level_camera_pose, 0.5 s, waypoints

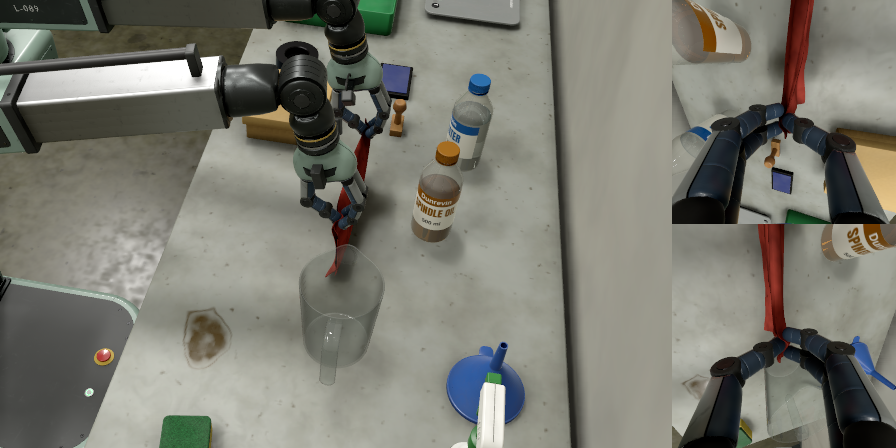R 55 854 769, 25 97 -4, 95 -26 -17, 0, tips 0 -7 143, 12 7 145, -12 6 145. L 100 855 976, 25 97 -4, -95 25 17, 0, tips 0 6 143, 12 -8 145, -12 -8 146. Camera 991, 4 75 66, 100 -6 0
R514713442525597496595474483000t500500500i500500500m500500500 L525714494525597496405525517000t500500500i500500500m500500500

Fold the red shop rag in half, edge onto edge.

R511714443t500505498i500496499m500496498 L522715494525597496405525517001t500494498i500504498m500505498
